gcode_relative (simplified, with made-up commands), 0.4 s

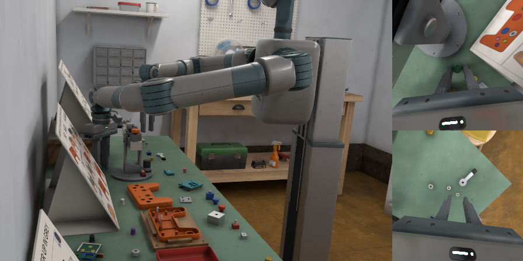R 543 -349 73, 0 0 -100, -74 -68 0, 36. L 693 45 16, 0 0 -100, 54 84 0, 34. Base. Camera 478 1505 503, -8 -97 -22, -100 7 6

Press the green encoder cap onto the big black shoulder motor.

T2 G91 G1 X-0.2 Y-0.1 Z7.3 A0.1 B0.1 C-0.2 S0.0
